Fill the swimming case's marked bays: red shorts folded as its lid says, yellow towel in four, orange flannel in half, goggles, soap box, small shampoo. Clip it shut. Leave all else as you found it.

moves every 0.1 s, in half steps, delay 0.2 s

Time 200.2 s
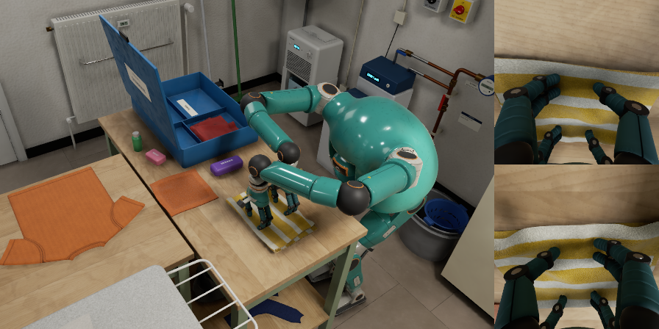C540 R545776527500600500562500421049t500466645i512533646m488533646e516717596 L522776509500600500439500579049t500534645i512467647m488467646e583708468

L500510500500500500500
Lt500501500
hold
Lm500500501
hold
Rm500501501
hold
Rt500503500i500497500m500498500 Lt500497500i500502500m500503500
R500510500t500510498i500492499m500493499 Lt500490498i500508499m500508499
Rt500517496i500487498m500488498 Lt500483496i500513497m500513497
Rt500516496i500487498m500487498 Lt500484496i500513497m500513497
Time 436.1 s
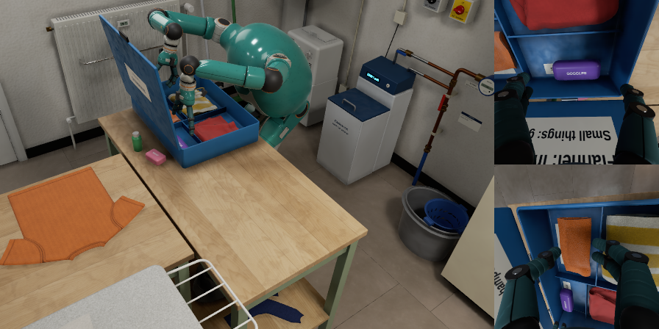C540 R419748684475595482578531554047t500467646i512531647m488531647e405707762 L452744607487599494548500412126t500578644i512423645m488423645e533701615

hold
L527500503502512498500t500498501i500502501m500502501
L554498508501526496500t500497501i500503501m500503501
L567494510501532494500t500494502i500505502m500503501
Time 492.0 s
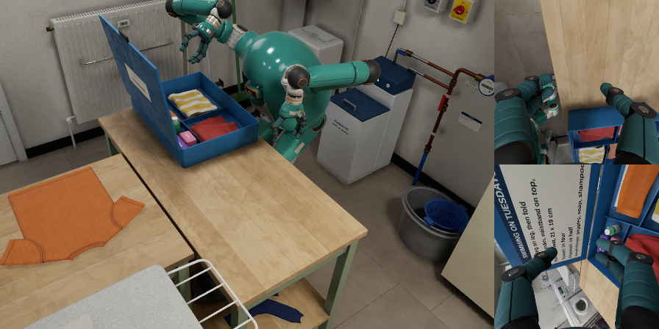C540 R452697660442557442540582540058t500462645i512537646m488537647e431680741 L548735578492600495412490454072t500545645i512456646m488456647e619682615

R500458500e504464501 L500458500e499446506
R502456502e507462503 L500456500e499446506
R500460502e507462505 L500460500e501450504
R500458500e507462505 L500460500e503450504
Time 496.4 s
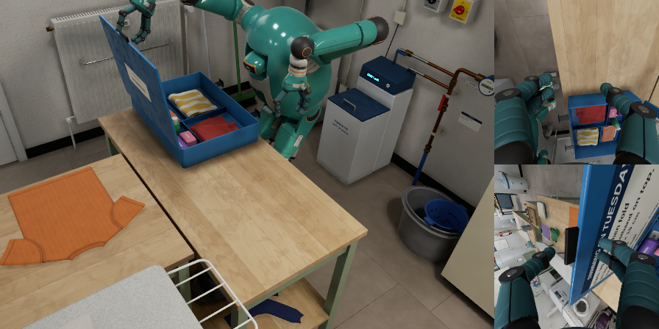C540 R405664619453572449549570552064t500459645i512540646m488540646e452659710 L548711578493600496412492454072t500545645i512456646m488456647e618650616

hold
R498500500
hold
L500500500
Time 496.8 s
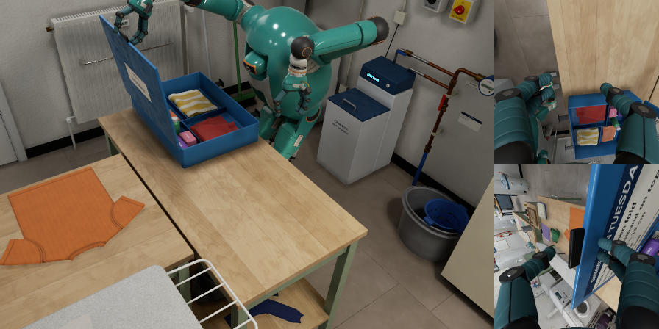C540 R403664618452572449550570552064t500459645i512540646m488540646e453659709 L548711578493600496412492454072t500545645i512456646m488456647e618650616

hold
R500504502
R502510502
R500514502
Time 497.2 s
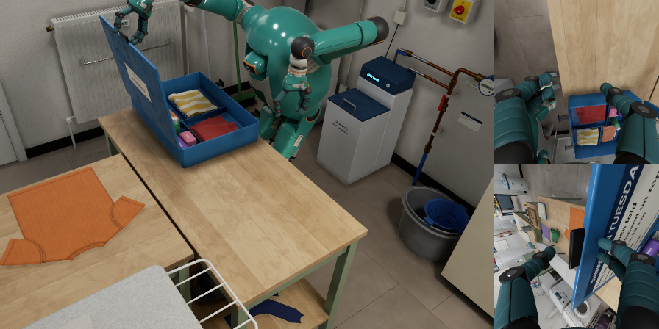C540 R404665618452572449550570552064t500459645i512540646m488540646e452659709 L548711578493600496412492454072t500545645i512456646m488456647e618650616

R500512500
R500510500
R502510500
R502512502
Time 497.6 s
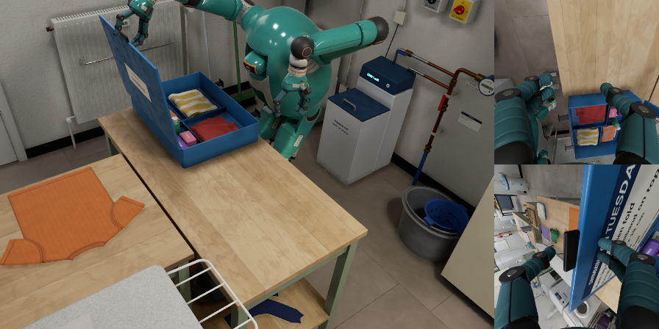C540 R404667618452572449549570552064t500459645i512540646m488540646e450661711 L548711578493600496412492454072t500545645i512456646m488456647e618650616

R500512502
R500512502
R500512500
R500512500
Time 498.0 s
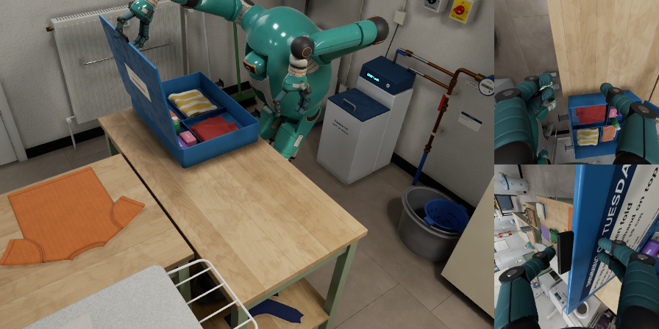C540 R404670618452572449549570552064t500459645i512540646m488540646e448663712 L548711578493600496412492454072t500545645i512456646m488456647e618650616

R502512500
R500508502
R500504500
hold
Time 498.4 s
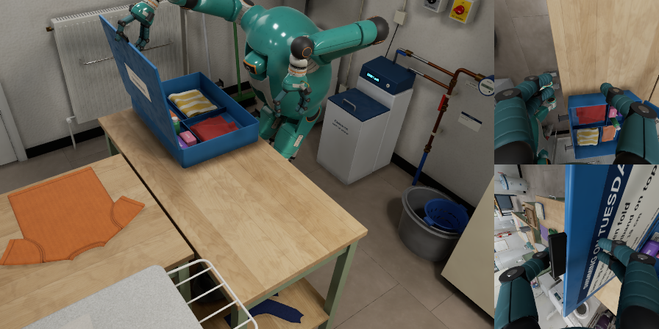C540 R404672618452572449549570552064t500459645i512540646m488540646e447664713 L548711578493600496412492454072t500545645i512456646m488456647e618650616

hold
R501496506502502500500
R504490511t500503500i500497500m500497500
R511486514502504500500t500506500i500496500m500495500
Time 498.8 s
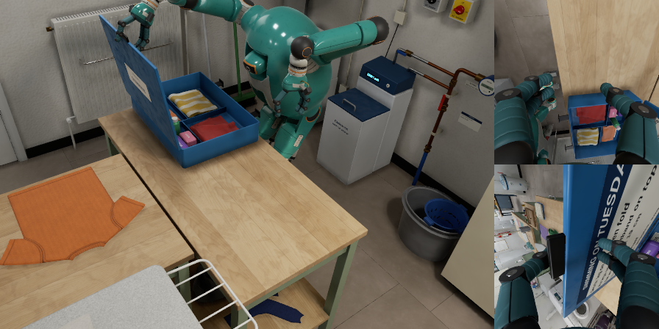C540 R404672619452572450550569552064t500459645i512540646m488540646e447664713 L548711578493600496412492454072t500545645i512456646m488456647e618650616

R517488513t500514498i500490499m500490499
R523486516502504500500t500523495i500483497m500484497e497486517
R528486519502506498500t500522494i500483497m500483497e497484519
R530488521502508498500t500509498i500493499m500493499
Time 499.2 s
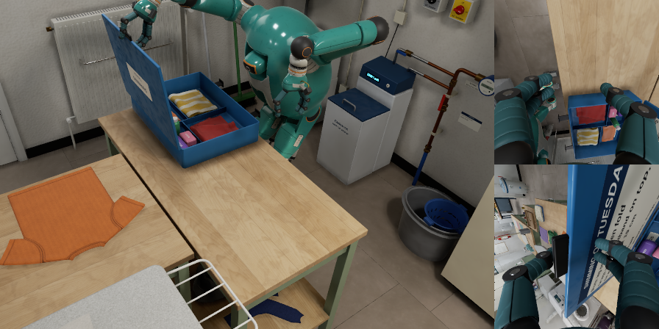C540 R407669622451573452551569552040t500472644i512530645m488530645e446662715 L548711578493600496412492454072t500545645i512456646m488456647e618650616

R530490519502508498500t500494503i500502501m500504502
R530492519502508498500t500495503i500500501m500503502
R535492522502510498500t500502501i500497501m500498501
R537492524502510498500t500510498i500493499m500493499
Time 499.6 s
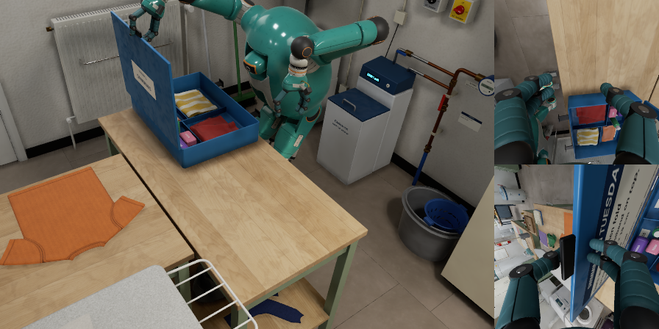C540 R415667627449574456556567549035t500474645i512528646m488526646e446659718 L548711578493600496412492454072t500545645i512456646m488456647e618650616

R537494524502508498500t500511497i500491498m500491498
R540496527503508495500t500511497i500490498m500490498
R542498529503510495500t500494503i500500502m500502502
R544498529502510498500t500495503i500504502m500503502
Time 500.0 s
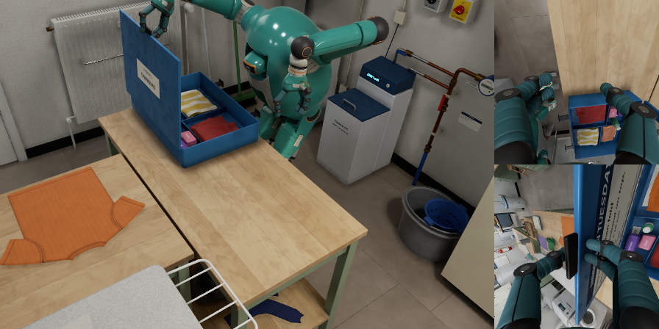C540 R422666632448576460560565546016t500485642i512520644m488518645e445657720 L548711578493600496412492454072t500545645i512456646m488456647e618650616

R546500530502508500500t500498501i500500501m500500501
R544504529t500497500i500501500m500502500
R541506527t500499500m500501500e493494519
R542508529i500499500m500501500e495486527
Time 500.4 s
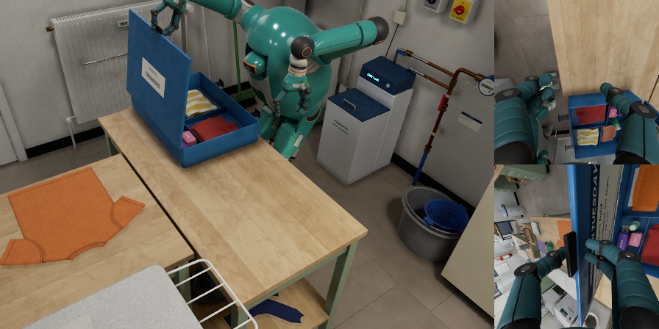C540 R432666638446576464563564543022t500481645i512521646m488519646e444656722 L548711578493600496412492454072t500545645i512456646m488456647e618650616

R540508529e499476529
R542512529498500500500m500499500e501474528
R543512527496500503500t500502500i500497500m500497500e501478526
R542522529498500502500t500504499i500497499m500497499e498486525
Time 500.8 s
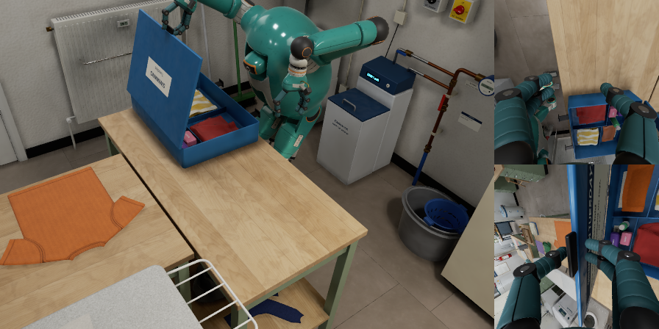C540 R441667644446576463563565543024t500479645i512520646m488520646e444652729 L548710578492600496412491454072t500545645i512456646m488456647e618650616

R544516531498500502500t500512496i500491497m500491497e504480522
R540516531498500502500t500518492i500486495m500486495e506478523
R536514528498500502500t500513495i500489497m500489497e506482519
R519508517t500492504i500506503m500505503
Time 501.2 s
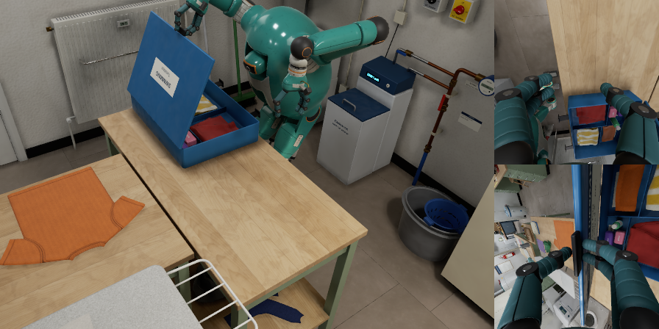C540 R451672651444574462561568542006t500489642i512512644m488512644e444648734 L548711578493600496412492454072t500545645i512456646m488456647e618650616

Rt500490504i500507503m500507503
Rt500489504i500508503m500508503
R500500500t500496501i500503501
Rt500501500i500499500
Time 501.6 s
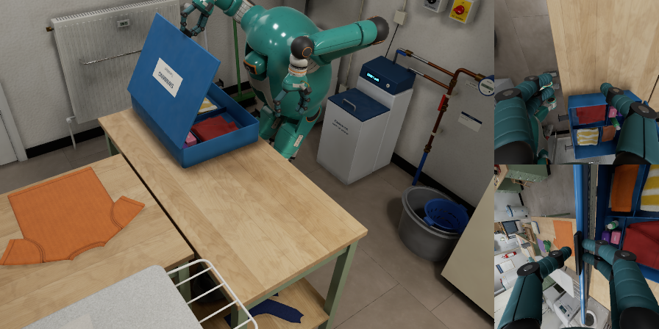C540 R452672653444573462561568541020t500480646i512518647m488518647e444647735 L548711578493600496412492454072t500545645i512456646m488456647e618650616

R500502498t500502499i500499499m500501500
R497500496m500499499 B499500500
R493500497i500499500m500498499 B497500500
R493500495 B496500500
R491500496 B495500501
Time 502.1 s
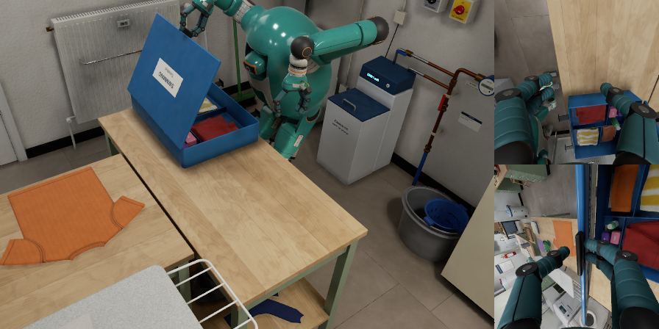C540 R452672652444574462561568541021t500481645i512519646m488520647e445647735 L548711578493600496412492454072t500545645i512456646m488456647e619650616

R489500494i500499500 B493500501
R486500492m500499500 B492500501
R486500492i500498499 B492500500
R484500491 B491499500
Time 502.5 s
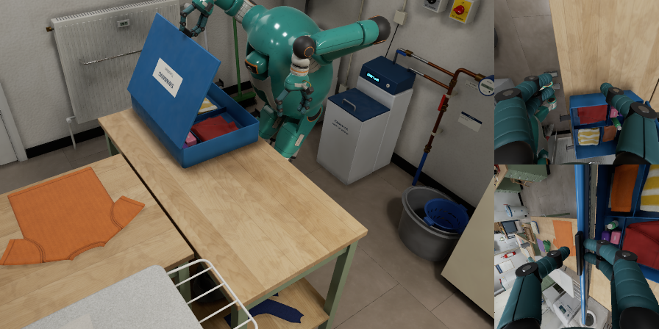C540 R452672652444574462561568542020t500481645i512518647m488519647e447648736 L551711580493600496412492453072t500545645i512456646m488456647e621650618

R482502489i500499500 B490499501
R482500489 B489500501
R479500487i500501500 B488500501
R479500486500502502500 B487500501
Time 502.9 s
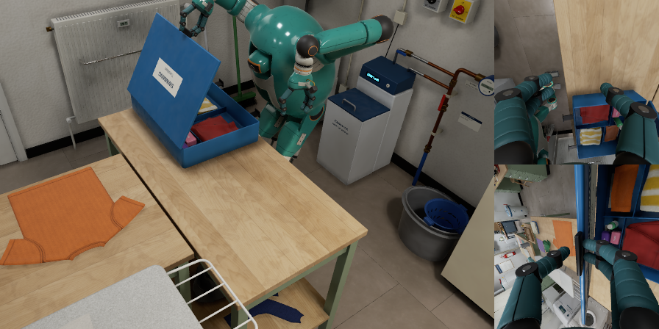C540 R452672653444574462561568542019t500481645i512517646m488518647e450649738 L554711582493600496412492453072t500545645i512456646m488456647e625650620

R477500486 B486500501
R475500486 B485499501
R475500486 B485499501
R473500485 B485500501
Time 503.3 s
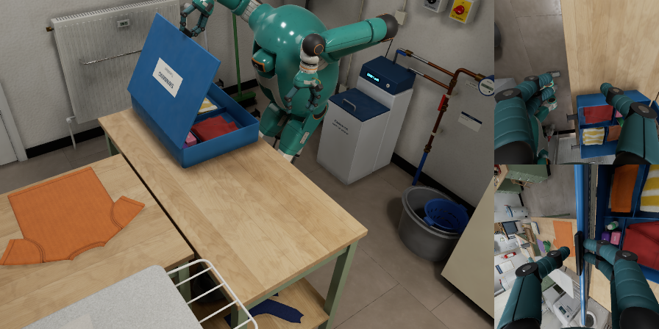C540 R452672653443574463561568541020t500481645i512518646m488518647e454650740 L559711585493600496412492453072t500545645i512456646m488456647e630650624

R470500483 B484500501
R470500483 B483500501
R472500483 B483499502
R470500483 B483499502
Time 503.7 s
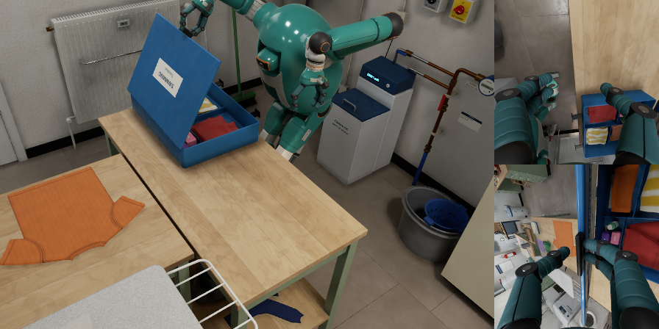C540 R452672653444574462561568542020t500481645i512518646m488518647e460651742 L565711589493600496412492453072t500545645i512456646m488456647e636650628

R470500483 B483499501
R470500483498502500500 B483500501
R470500481 B483500501
R470500483 B483500501
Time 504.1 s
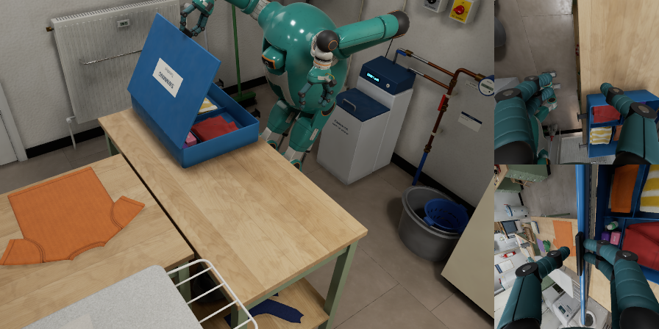C540 R452672653444573462561568542020t500481645i512518646m488518647e465653743 L572711594493600496412492452072t500545645i512456646m488456647e642650633

R470502483500500500500 B483499501
R470502483m500499499e504502489 B483499502
R471500485e506496491 B483500502
R473498485e506498489 B483500501
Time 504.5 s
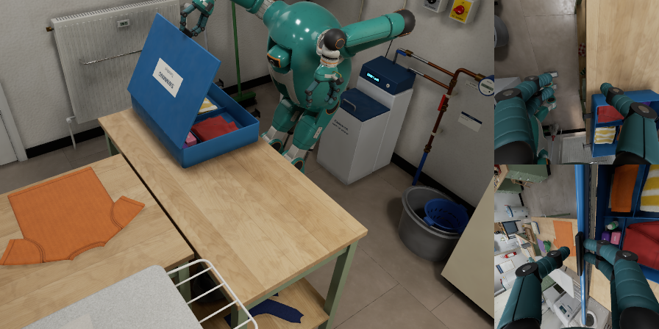C540 R452673653444573462561568541020t500481645i512518646m488518647e472654745 L578711598493600496413492452072t500545645i512456646m488456647e649650637

R474500482e504506487 B484500501
R473502485 B485499501
R473500487500502500500 B486499501
R475498486m500500501 B486500501
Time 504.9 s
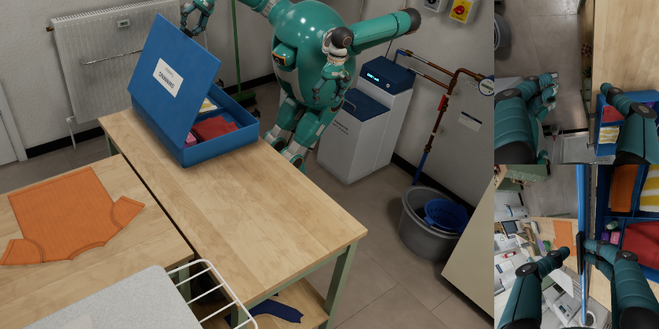C540 R453673653444574462561568542019t500481645i512518646m488517646e479655745 L585711602493600496413492452072t500545645i512456646m488456647e655650641

R477500486m500500501 B486500501
R479500486 B487500501
R481500487 B489500501
R480502489 B490500501
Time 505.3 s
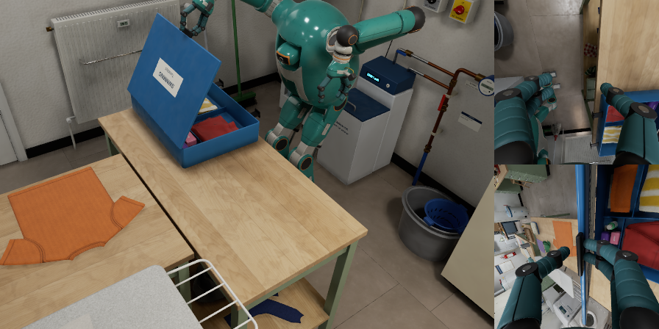C540 R453672653444574462561568541020t500481645i512518646m488518647e485656745 L590711605493600496413492451072t500545645i512456646m488456647e660650645

R482502489 B490499501
R484500491 B491499501
R487500494 B492500500
R486500492 B493500500
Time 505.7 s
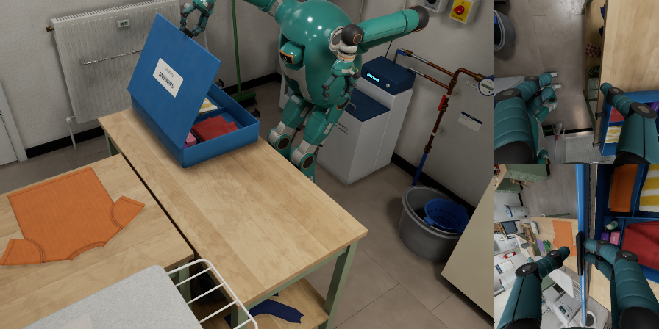C540 R453672653444574462561568542019t500481645i512518646m488518647e490657745 L594711608493600496413492451072t500545645i512456646m488456647e663650648

R490502492 B494500500
R493500495 B496500501
R493500497 B497500500
Rm500499499
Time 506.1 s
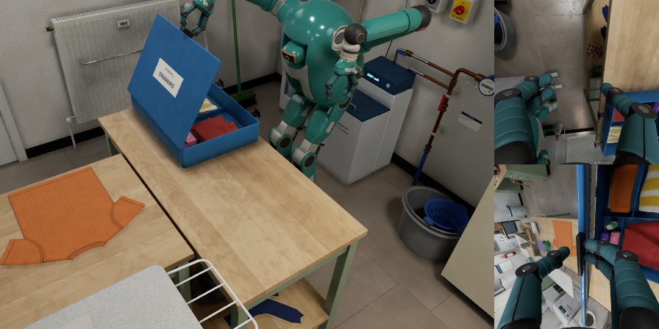C540 R453672653444574462561568542020t500481645i512518646m488518647e493657745 L597711609493600496413492451072t500545645i512456646m488456647e666650649

hold
hold
R514514508498500502500 L494502501
R530528517497500505500 L486506501
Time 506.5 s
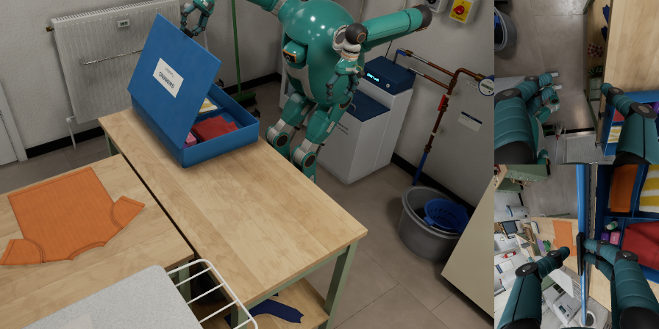C540 R453672653444574462561568542020t500481645i512518646m488518646e493657745 L597711610493600496413492451072t500545645i512456646m488456647e666650649

R540540529497500505500 L476510502498500502500
R547542534497500505500 L466514502497498505500
R551542533497500505500 L456522504
R552544531497500505500 L447530508499498504500
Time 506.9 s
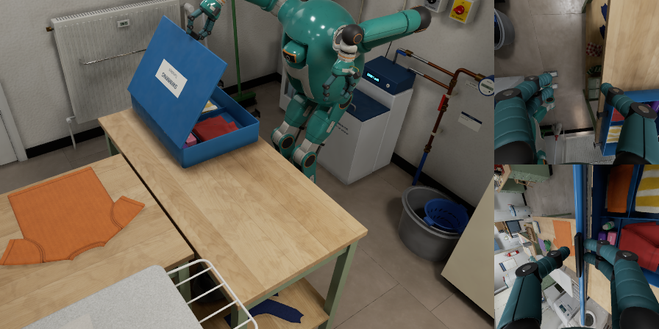C540 R462681660441570460557572539019t500481645i512518646m488517646e486659753 L591713610491599494414489451072t500545645i512456646m488456647e664651646

R548548528495500505500m500500501 L440530507497498507500
R546550528495500507500 L436528507495498507500
R545552533495500507500e487506519 L433530512495498507500
R542554531497500507500 L434532516495498507500
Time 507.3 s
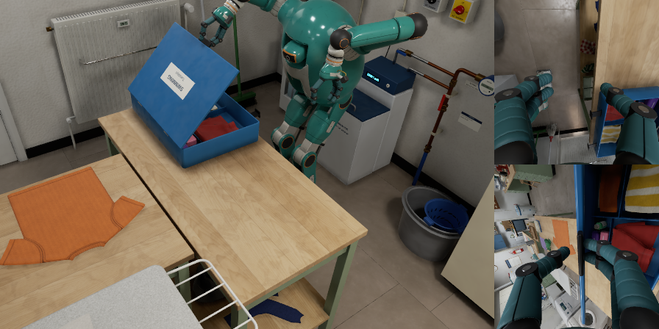C540 R471689665438566457554575537020t500481645i512518646m488518647e482662759 L580719612488599492415486450072t500545645i512456646m488456647e658657637

R538558530495500507500 L433534520496498509500
R536558528495500507500i500499500 L435534522496498509500
R534564528497500505500m500499499 L440540527495498507500
R533564526497500505500 L445540530495496507500e448590450
